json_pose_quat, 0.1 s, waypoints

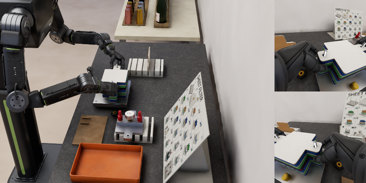R 442 -94 907, 0 71 -71, 100 0 0, 20, tips 13 16 105, 12 60 106, 5 37 53, -8 35 48, -18 34 44. L 443 86 908, 0 -71 -71, -100 0 0, 20, tips 12 -16 104, 12 -59 105, 5 -38 53, -8 -35 47, -18 -35 42. Base. Camera 698 -1558 1882, -8 83 -56, 100 8 -1
{"right": {"position": [0.442, -0.094, 0.907], "rotation": [0.270, -0.653, -0.654, -0.270], "gripper": 0.020, "thumb": [0.013, 0.016, 0.105], "index": [0.012, 0.060, 0.106], "middle": [0.005, 0.037, 0.053], "ring": [-0.008, 0.035, 0.048], "little": [-0.018, 0.034, 0.044]}, "left": {"position": [0.443, 0.086, 0.908], "rotation": [0.271, 0.653, -0.653, 0.271], "gripper": 0.020, "thumb": [0.012, -0.016, 0.104], "index": [0.012, -0.059, 0.105], "middle": [0.005, -0.038, 0.053], "ring": [-0.008, -0.035, 0.047], "little": [-0.018, -0.035, 0.042]}, "base": [0.000, 0.000, 0.000]}

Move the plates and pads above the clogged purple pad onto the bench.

{"right": {"position": [0.442, -0.095, 0.925], "rotation": [0.269, -0.653, -0.655, -0.269], "gripper": 0.006, "thumb": [0.013, 0.027, 0.103], "index": [0.014, 0.049, 0.103], "little": [-0.017, 0.034, 0.044]}, "left": {"position": [0.443, 0.088, 0.926], "rotation": [0.269, 0.653, -0.654, 0.271], "gripper": 0.006, "thumb": [0.013, -0.026, 0.103], "index": [0.014, -0.049, 0.103]}}
